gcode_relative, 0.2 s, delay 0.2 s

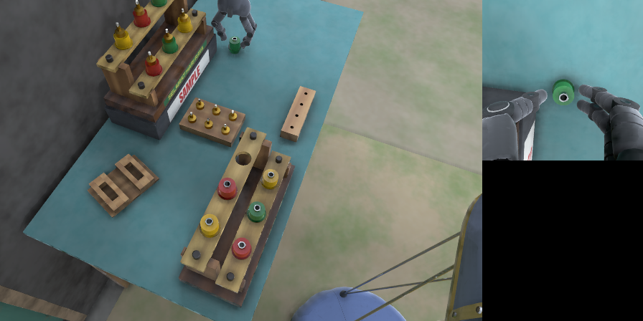R 879 -689 60, -1 1 -100, -99 -15 1, 56, tips 0 -40 176, 15 38 178, -15 38 178. Base. Camera 425 231 944, 20 -46 -86, -90 -43 2

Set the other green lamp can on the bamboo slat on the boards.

G91 G1 X0.0 Y0.0 Z0.0 A0.0 B0.0 C0.0 S56.1
